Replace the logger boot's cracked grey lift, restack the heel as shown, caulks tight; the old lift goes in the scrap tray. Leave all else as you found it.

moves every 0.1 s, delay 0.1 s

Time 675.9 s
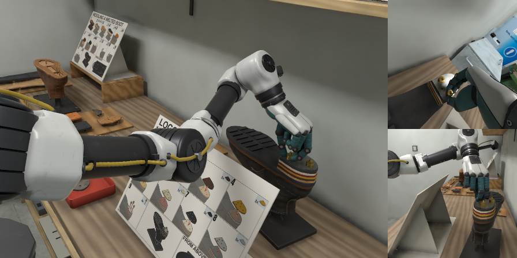C526 R566606431501600500584500445010t514533624i524559625m507558625r490542557l478541552e496580383

hold
R498498499500487501500t502511497m499495498r500501499
R498498499500472501500t501504499i500499500m500498499
R499498499500460501500t500499500i500501500m500501500r500499500
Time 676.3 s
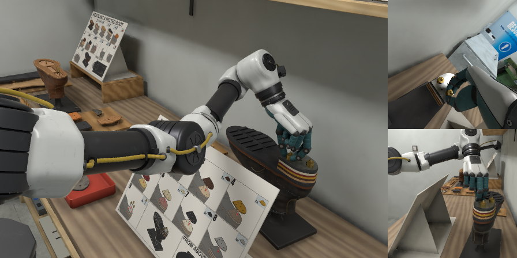C526 R566606431501600500584499445010t514533624i523559625m506558625r490542556l478541551e496580383

R499498499500453501500t499497500i500503500m501503500r500499501
R499498499500449500500t499496500i500504500m500504500
R498499498499447500500i500503500
R497498499499446500500m500502500
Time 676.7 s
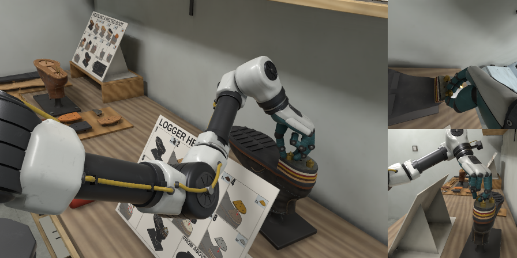C526 R566606431501600500600499503016t514530624i523562625m507560625r490542557l478541551e503592367

R497498499500446501500t500501500m500503500r500499502l500499501
R497498500500446501500t500501500i500501500r500499504l501498505
R498498500500446501500t501500500l500499504
R498498500500449501500l500499503
